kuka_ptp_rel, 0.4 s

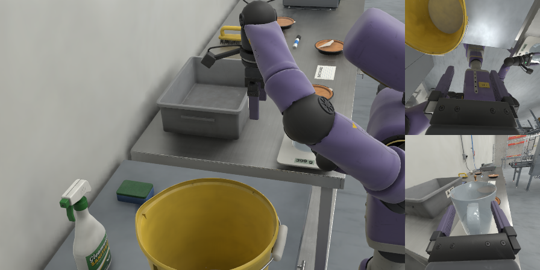R joints -21 11 1 121 -83 -76 -97, 239 -363 150, 30 -95 9, -95 -31 0, 68. L joints 134 23 -89 75 125 -115 60, 319 75 442, 0 0 -100, 0 -100 0, 68. Torso joints 476. Camera 139 945 942, 28 -79 -54, -95 -29 -6

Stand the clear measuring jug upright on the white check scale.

R: PTP_REL {A1 -0.70, A2 -1.35, A3 -1.83, A4 0.88, A5 -2.15, A6 -0.96, A7 -0.09}
